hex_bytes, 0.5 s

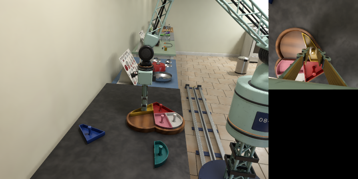R 70 581 1033, 0 100 0, 10 0 100, 35. Base. Camera 646, 1 42 91, 100 -1 0

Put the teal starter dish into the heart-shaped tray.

80280A6F1800800800CC7800800800
